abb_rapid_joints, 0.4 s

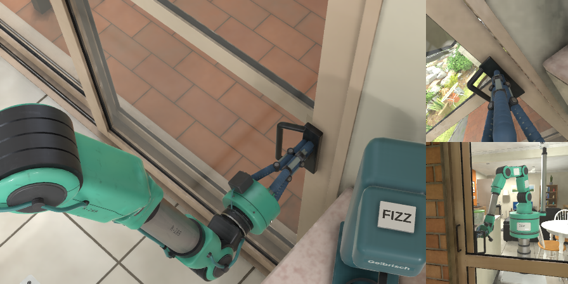R joints 32 13 76 73 -34 -75 10, 780 -288 961, 100 0 0, 0 -100 0, 2. Torso joints 157. Camera 180 -670 2204, 34 37 -86, 67 -74 -5
MoveAbsJ [32.5,13.1,76.4,72.5,-34.0,-75.1,9.8], vmax, fine, tool0;
g_MoveTo 2.0;
Set_torso [157.3];

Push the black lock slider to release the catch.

MoveAbsJ [32.5,16.2,76.9,70.4,-33.8,-76.0,9.0], vmax, fine, tool0;
g_MoveTo 0.3;
